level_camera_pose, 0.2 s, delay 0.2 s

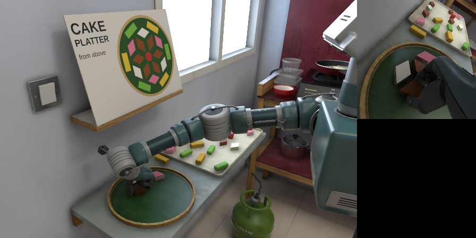R -149 638 789, -17 98 12, 58 0 81, 18, tips 15 24 124, 15 69 125, 7 44 66, -10 41 59, -21 41 54. Base. Camera 666, 0 42 91, 100 -1 0
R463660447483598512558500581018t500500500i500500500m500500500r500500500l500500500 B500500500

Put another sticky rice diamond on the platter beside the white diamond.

R463659447483598512558500581024t500496500i500504500
